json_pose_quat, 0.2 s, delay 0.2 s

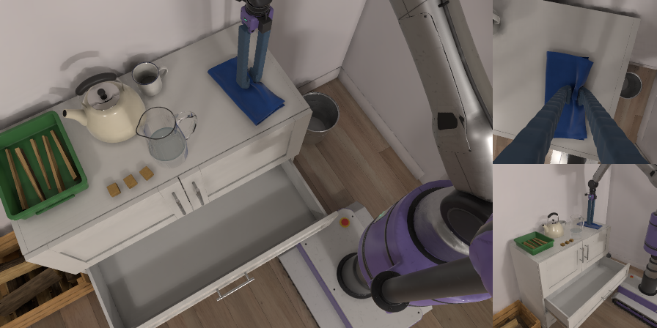R 752 131 882, -1 7 -100, 9 -99 -7, 20. Camera 94 528 2021, 32 -19 -93, -50 -87 1
{"arm": {"position": [0.752, 0.131, 0.882], "rotation": [0.036, -0.998, -0.047, 0.002], "gripper": 0.020}}

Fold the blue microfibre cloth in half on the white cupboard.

{"arm": {"position": [0.752, 0.127, 0.885], "rotation": [0.117, -0.992, -0.046, 0.005]}}
